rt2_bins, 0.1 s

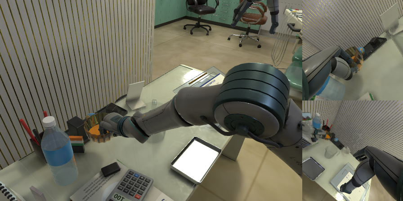R 475 0 1262, 0 0 -100, 90 44 0, 93, tips 15 -10 122, 21 103 119, 4 105 123, -13 105 119, -28 101 98. L 647 419 888, 33 6 -94, -93 -17 -34, 0, tips 18 -40 121, 21 -56 121, 8 -50 121, -12 -51 119, -26 -61 108. Camera 110 644 1433, 66 -49 -57, -57 -82 3

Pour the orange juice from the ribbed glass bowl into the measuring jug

0 128 128 128 128 128 128 0 128 128 128 128 128 128 128 128 128 128 128 128 128 128 128 129 124 138 128 128 114 255 127 128 128 128 129 128 128 128 128 128 128 128 129 129 128
